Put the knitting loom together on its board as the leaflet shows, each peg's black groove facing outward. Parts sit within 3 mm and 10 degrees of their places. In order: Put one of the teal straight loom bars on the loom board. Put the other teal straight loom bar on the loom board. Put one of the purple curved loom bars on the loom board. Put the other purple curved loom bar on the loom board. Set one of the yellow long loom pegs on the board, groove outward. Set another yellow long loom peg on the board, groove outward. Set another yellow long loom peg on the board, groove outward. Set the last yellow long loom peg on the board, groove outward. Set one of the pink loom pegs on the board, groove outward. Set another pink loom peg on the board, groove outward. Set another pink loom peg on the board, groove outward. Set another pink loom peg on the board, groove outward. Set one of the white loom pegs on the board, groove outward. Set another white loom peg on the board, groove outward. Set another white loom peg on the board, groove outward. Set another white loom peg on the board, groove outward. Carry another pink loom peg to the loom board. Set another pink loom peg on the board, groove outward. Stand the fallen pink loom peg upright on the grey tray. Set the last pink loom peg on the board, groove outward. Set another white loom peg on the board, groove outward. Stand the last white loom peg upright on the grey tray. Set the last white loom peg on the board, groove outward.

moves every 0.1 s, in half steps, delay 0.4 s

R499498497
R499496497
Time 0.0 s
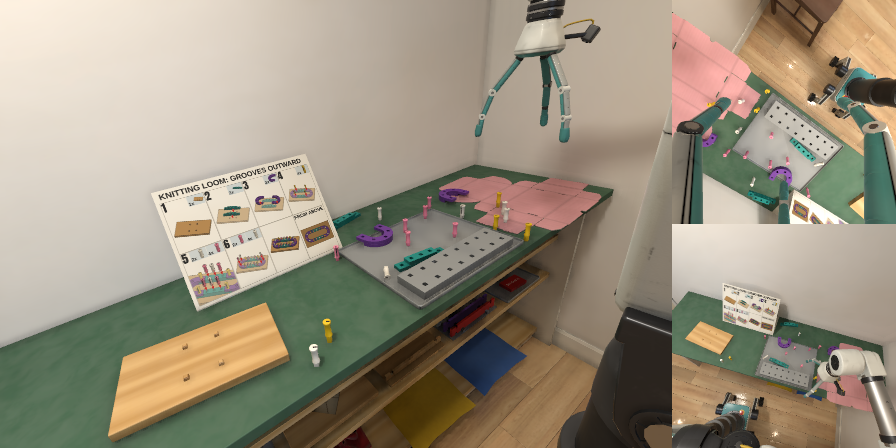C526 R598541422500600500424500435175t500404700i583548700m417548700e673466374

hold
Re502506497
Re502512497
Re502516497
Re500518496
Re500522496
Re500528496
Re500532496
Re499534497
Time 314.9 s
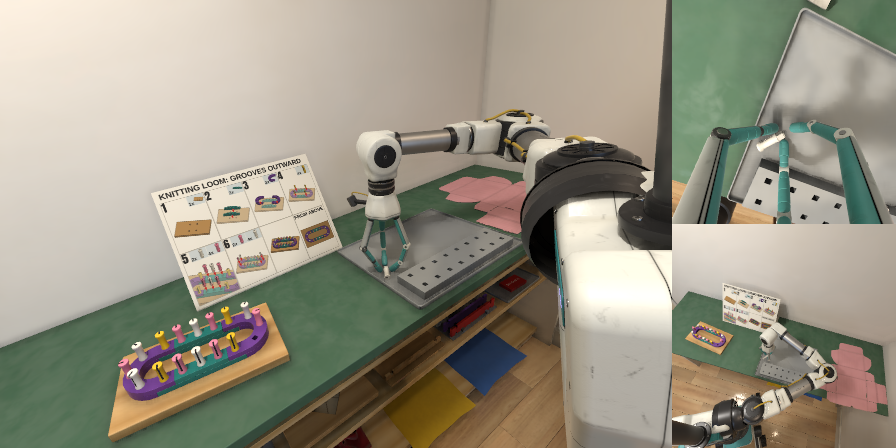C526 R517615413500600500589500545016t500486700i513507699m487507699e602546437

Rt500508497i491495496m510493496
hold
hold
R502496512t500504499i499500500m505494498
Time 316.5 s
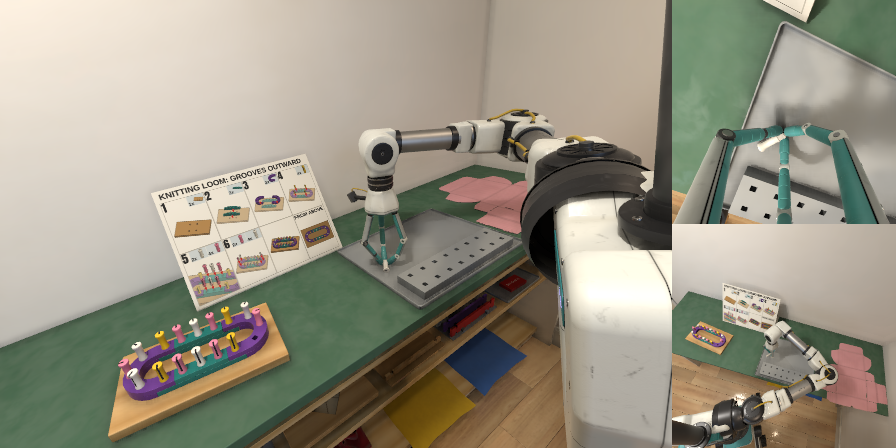C526 R517615420500600500589500545005t500491699i506503697m491506699e604546436

Rt500498500i502501500m498501500
Rt500498500i503502500m498501500
Rt500494500i505503501m495503500
Ri506504501m494503500
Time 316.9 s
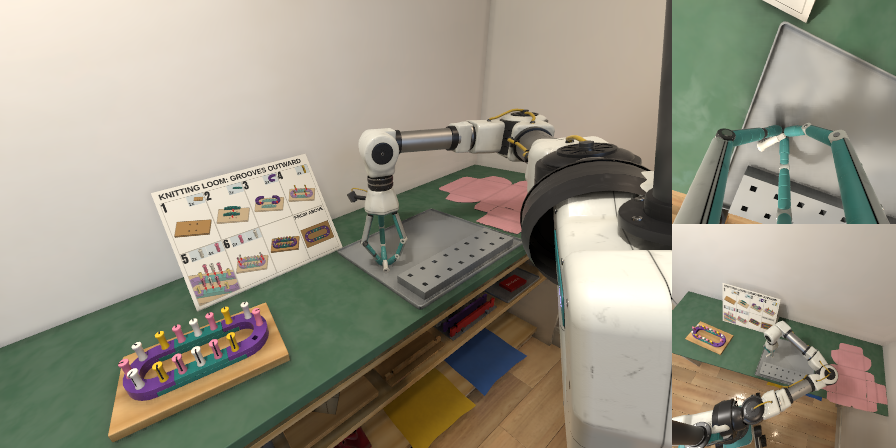C526 R517615420500600500589500545008t500489699i507504698m490507699e604546436

Rt500496500i505503501m496502500
Rt500498500i504502501
R502494496500498500500
R503476495500492500500
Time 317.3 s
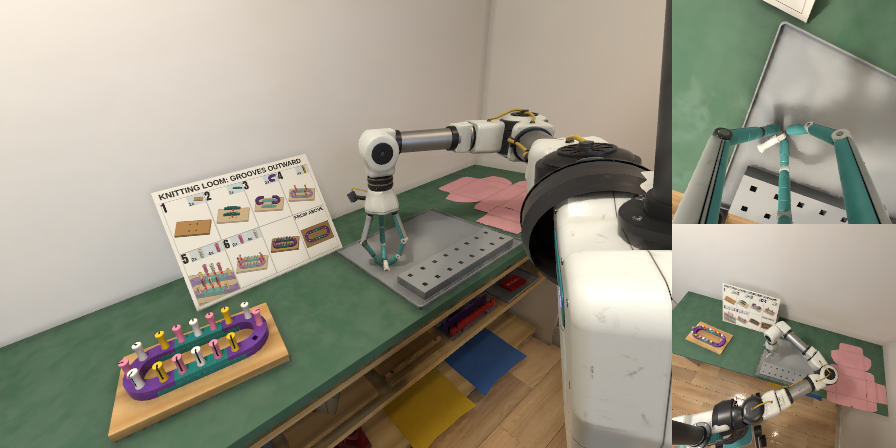C526 R517615420500600500589500545019t500484699i512507698m485509699e604546436

R505456493500482500500m500499500
R511448488500458500500
R517454483500434500500
R523464478500414500500
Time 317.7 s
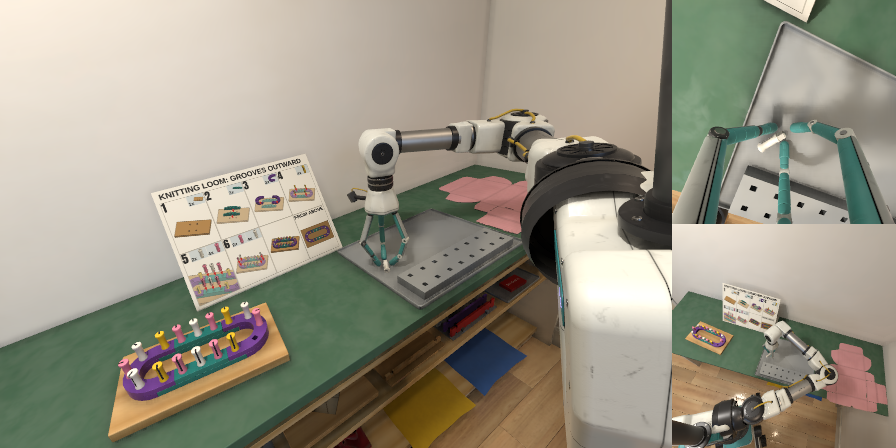C526 R517614420500600500588500547024t500482699i515509699m484510699e604546436

R525472474500402500500
R527478472500400500500
R525484474500404500500
R520492480500424500500
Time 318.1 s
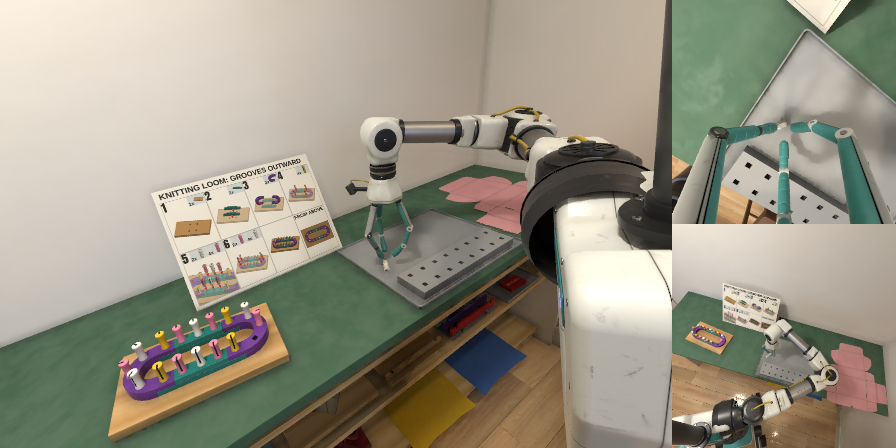C526 R520606418500600500568500573023t500482699i515509699m484509699e606545436

R514500486500446500500
R508504491500470500500
hold
hold
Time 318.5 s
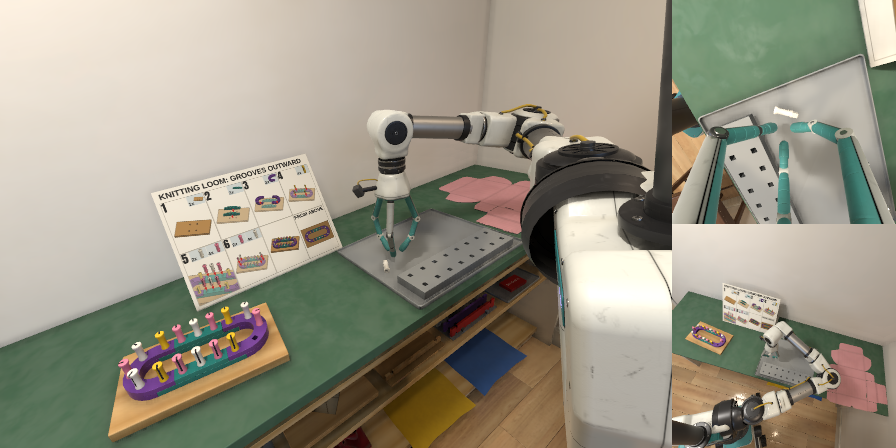C526 R524603414500600500518500598023t500482699i515509699m484509699e609545435

hold
R481508487500496500500
R462520477502494499500e459500516
R456534472502492499500
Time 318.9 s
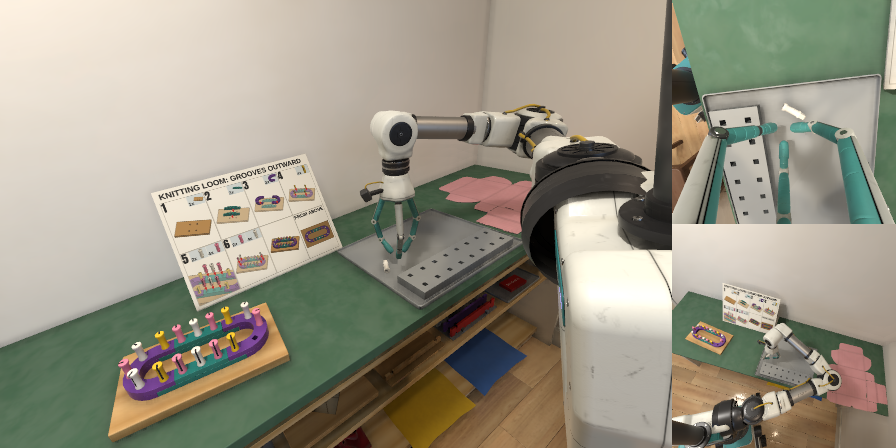C526 R525604413499600500505500600023t500482699i515509699m484509699e610545434

R462540477500494500500
R480542485500496500500
R492538494
R497524497
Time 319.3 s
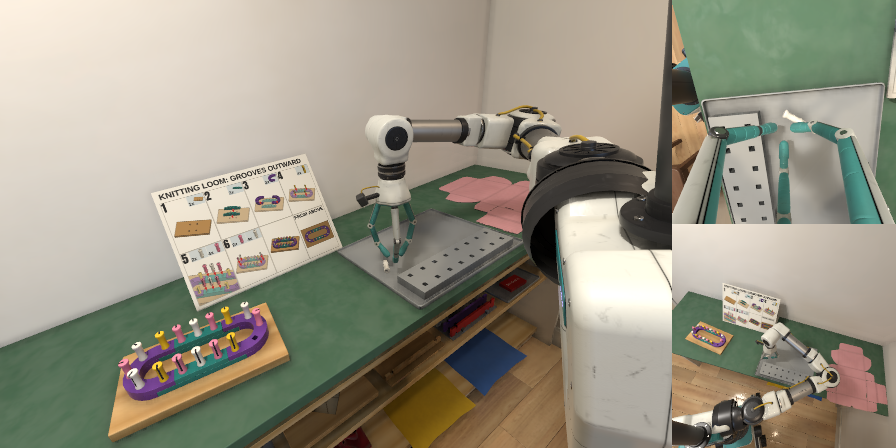C526 R520607411500600500502500600023t500482699i515509699m484509699e604545437

hold
hold
Rt500502500i498499500m502499500
Rt500504500i496498500m506496500
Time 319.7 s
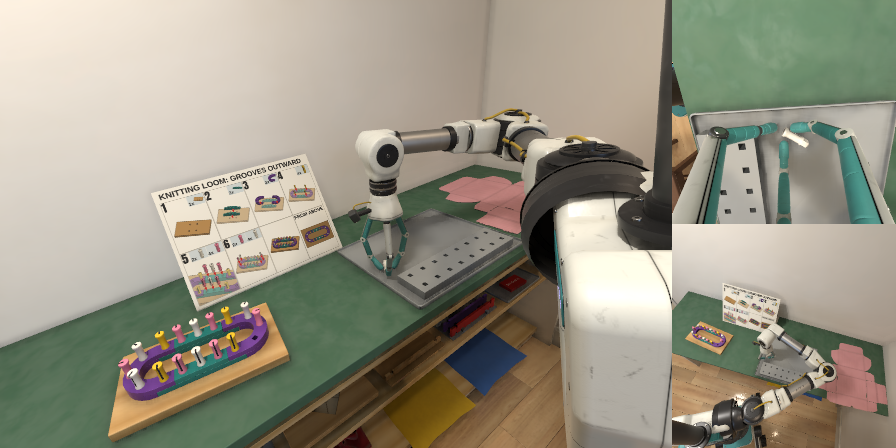C526 R517614409500600500500500600023t500482699i515509699m484509699e601546437

Rt500504500m504498500
Rt500504500i496498500m504498500
Rt500504500i496498500m504498500
Rt500504500i496498500
Rt500502499i496498498m504498498
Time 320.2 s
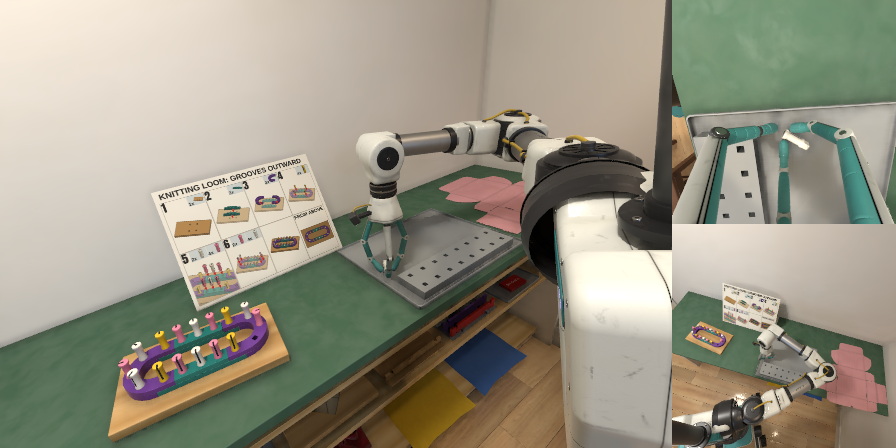C526 R517615409500600500500500600017t500485699i513507699m488507699e601546437

Rt500505498i491495496m509496496
R500494497t500505498i490495496m510495496
R500472497
R502446499498502501500
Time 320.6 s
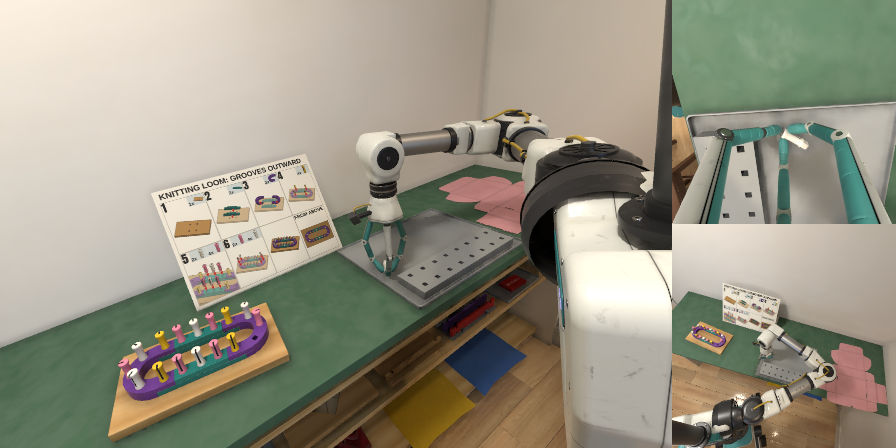C526 R517615409500600500500500600011t500489699i511506700m489506700e601546437

R510418502494508502500m509497497
R521404506485518504500
R540416513471534506500
R559442521458548506500
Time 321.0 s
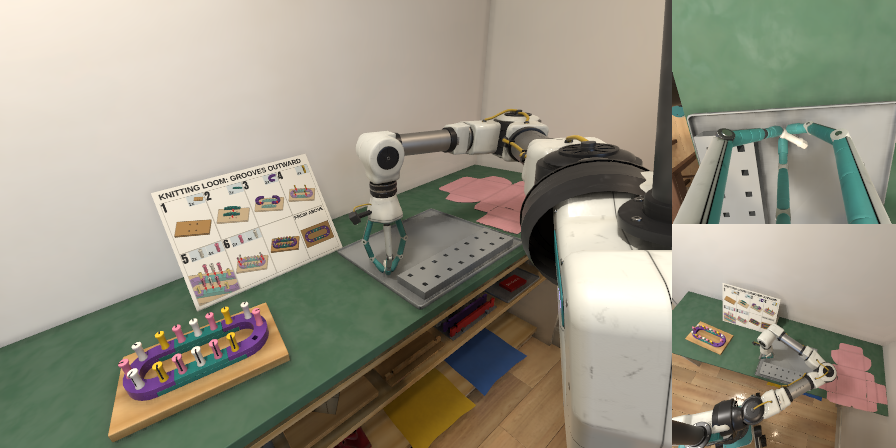C526 R517613409500600500500500600008t500491698i511505699m490504699e601546437

R573470528447558505500
R577486529442562502500
R577496529439562496500
R577500529437562493500e595502439
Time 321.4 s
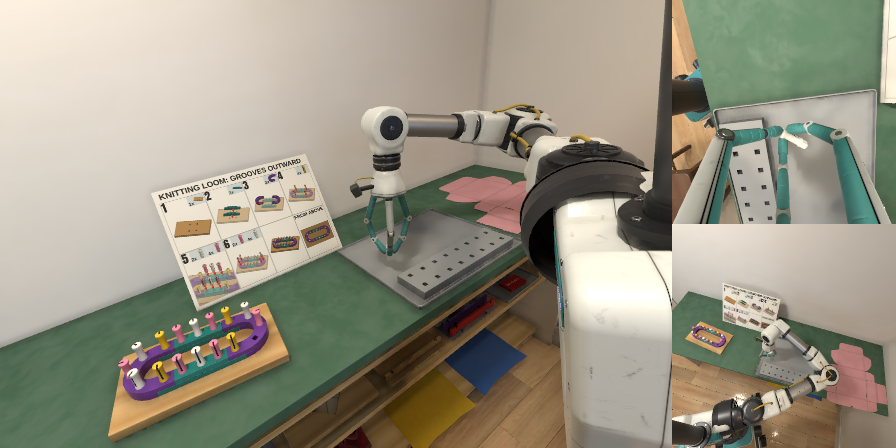C526 R521598410497599489513511599008t500491698i510505699m490504699e612544434

R580502527437560490500
R583504524437556490500
R585504520439554496500
R585504515443552501500i490497497
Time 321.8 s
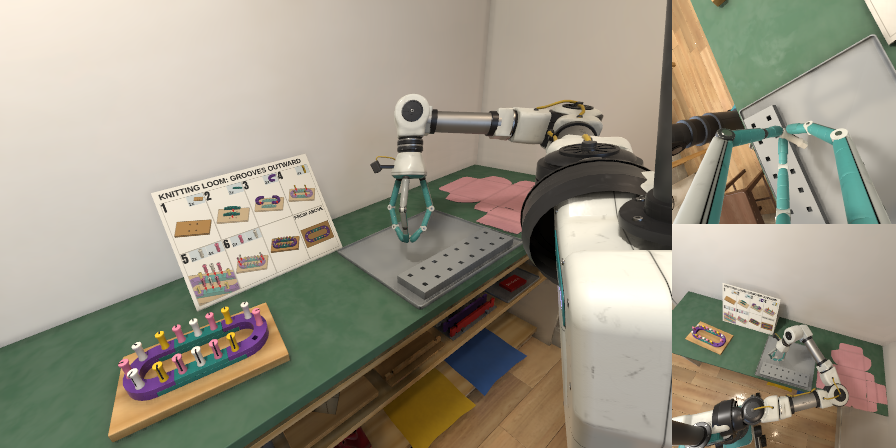C526 R534595413486590459546542578008t500491698i510505699m490504699e632543423

R583506506453550513500e580500415
R577506495464546525500
R567506486480542538500
R557506478492540546500
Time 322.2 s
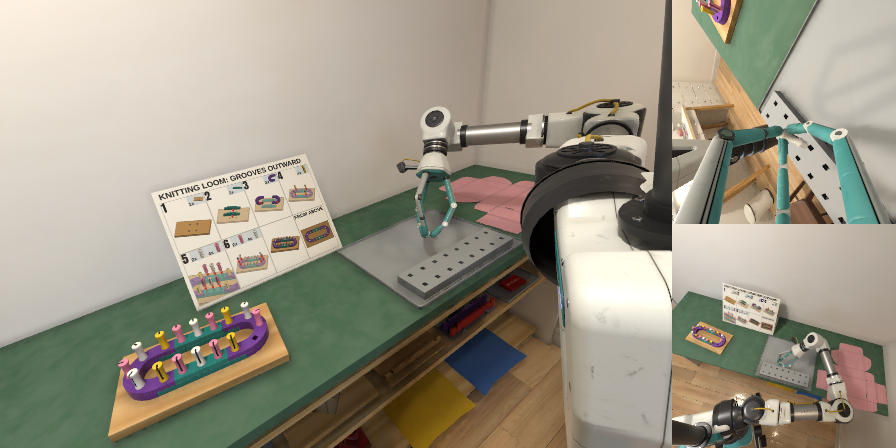C526 R547595416471570435569563537008t500491698i510505699m490504699e645542411

R545508473505536553500
R537508469514534557500t500503499m510498497e560572363
R531510469518534558500e548586358
R530510467518532558500e534568370
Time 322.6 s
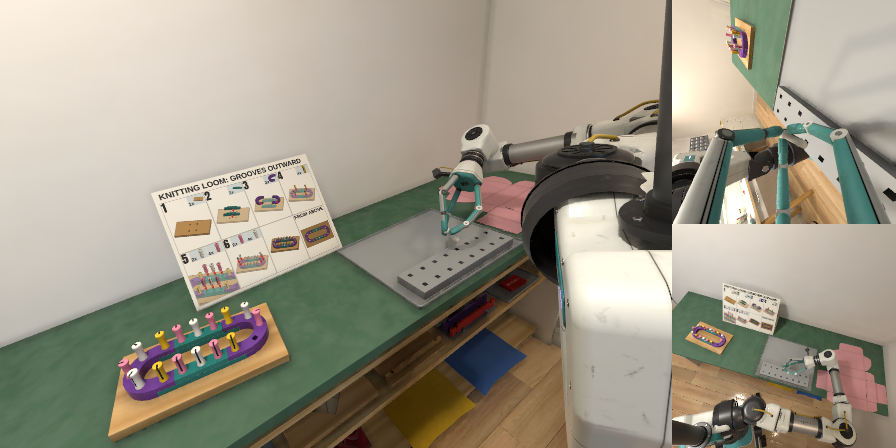C526 R558595416443549434563578504008t500491698i510505699m490504699e659545392

R527514470515530552500e521546391
R522516474513526547500e515504425
R516526482510518534500e509486467
R509532489507512520500e503478500
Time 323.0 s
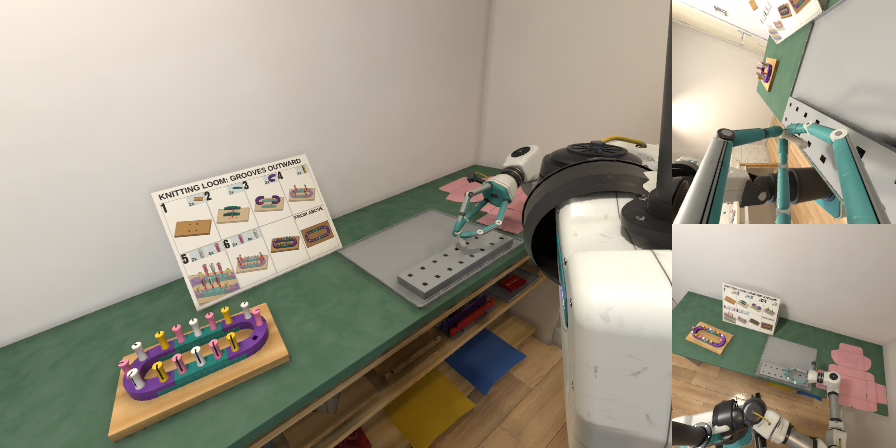C526 R563595412417530452534594500008t500491698i510505699m490505699e669557367

R503526495e499488514
R500514497e499494511
hold
hold
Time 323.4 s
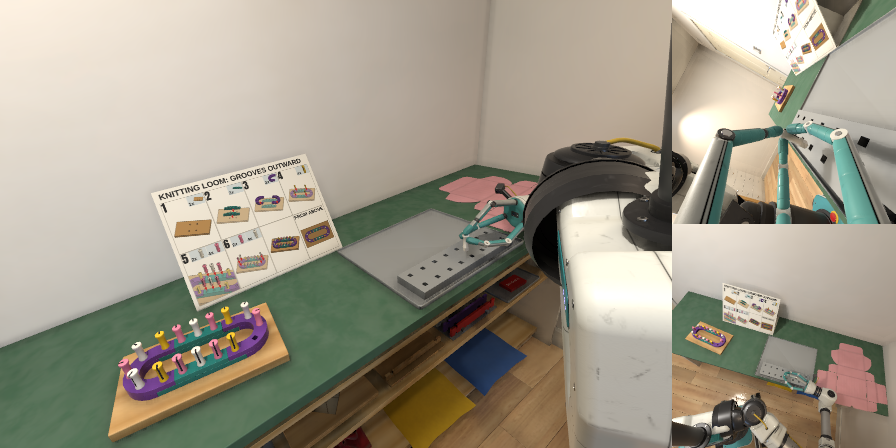C526 R566598409406509466508600505008t500491698i510505699m490505699e671556357

hold
hold
hold
R499500498498500501500
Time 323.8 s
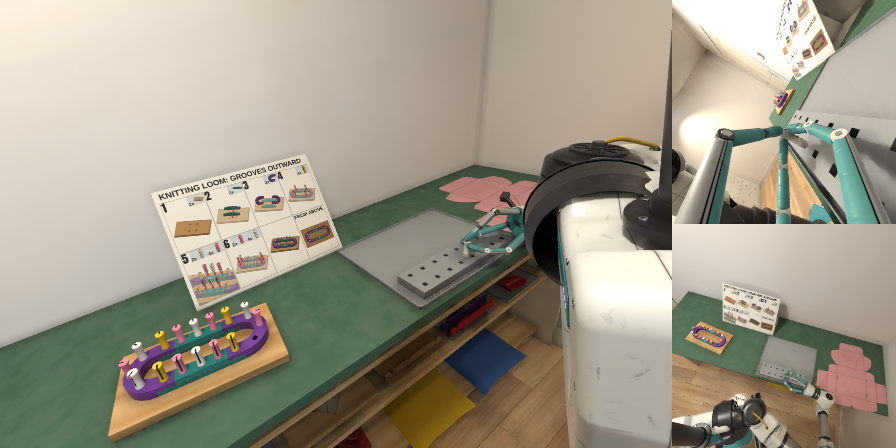C526 R566600409405508468506600505008t500491698i510505699m490505699e671555358

R499506498e497496518
R499508498496500501500e497490524
R500508500i490498497e496484527
R500506497e497488521
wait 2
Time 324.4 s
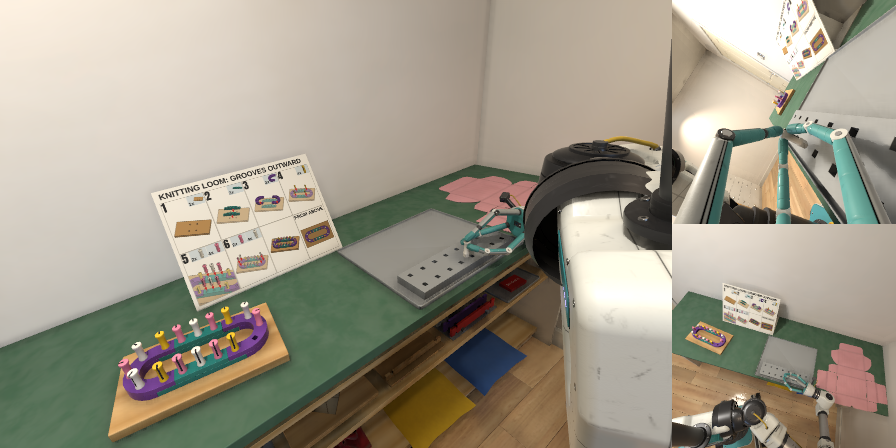C526 R566601409405507468506600505008t500491698i510505699m490505699e671555359

R499498498
hold
hold
hold
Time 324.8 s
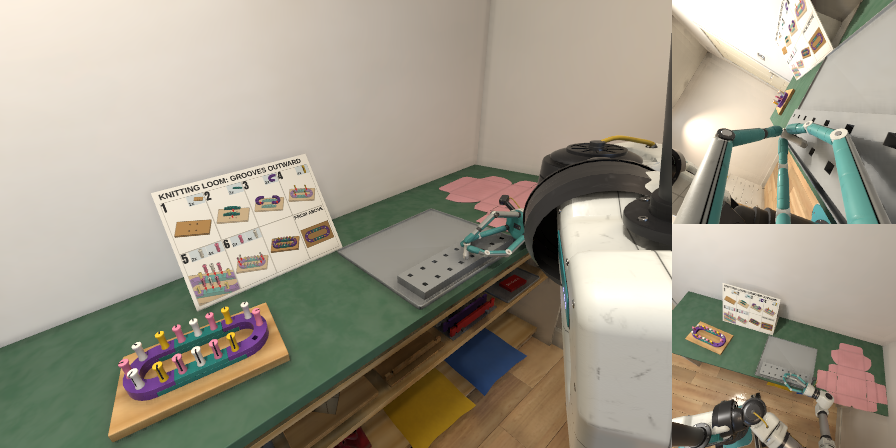C526 R566602409405506468505600503008t500491698i510504699m490504699e671552361

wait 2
Rt500502499i492499497m507498497
Rt500501499i497500499m502499499
Rt500499500i501500500m499500500
Rt500499500i501501500m499501500
Rt500498500i502501500m499501500
Rt500497500i502502500m498502500
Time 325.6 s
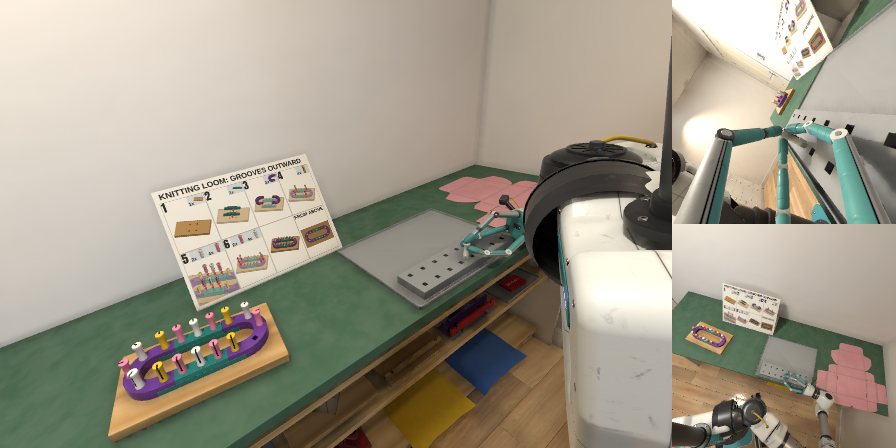C526 R566602409405506468506600503010t500490698i511504699m489504699e671552361

Rt500494500i505503500m495504500
Rt500490501i507505500m492506500
Rt500491501i506505500
Rm496503501
R499494498i501502501
R500474497e499476508
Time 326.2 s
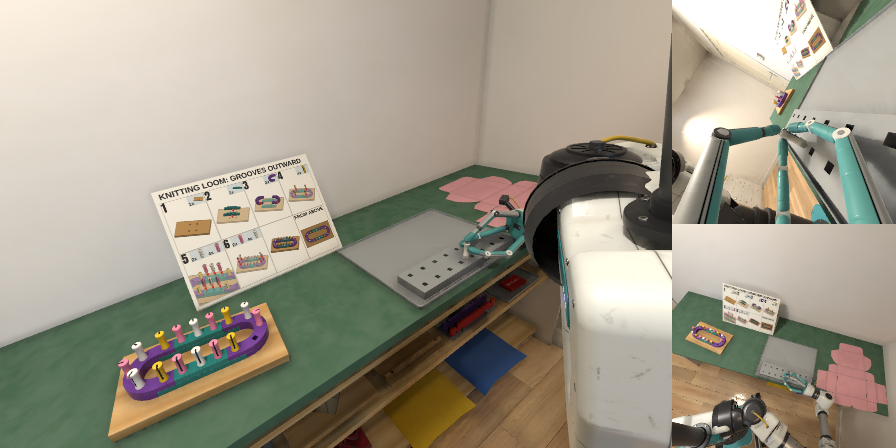C526 R566602409405506468506600503020t500485698i515507699m485507699e671552361

R499454498502498499500e499446514
R497448500499496490500e493416532
R493454504496490480500e486402548
R489464509493484464500e474394566
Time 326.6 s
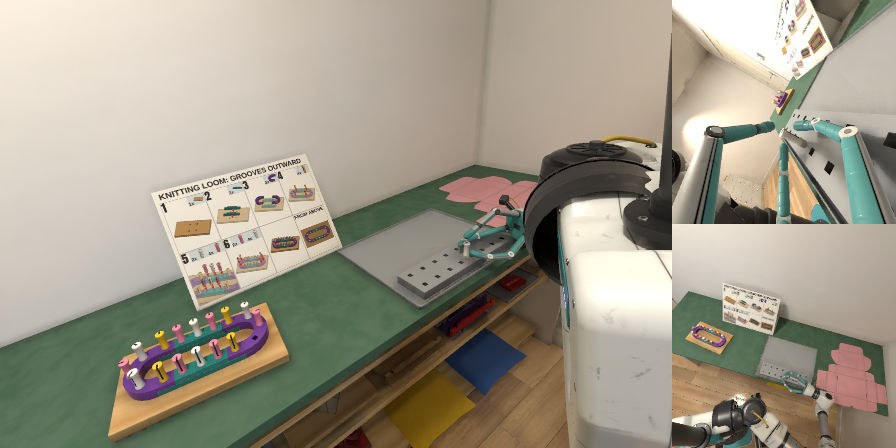C526 R566602409405506468506600503033t500477699i520512699m479511700e671551361

R485472513491476452500e462396582
R482476515489472444500
R479478515487470441500
R477480516487470438500
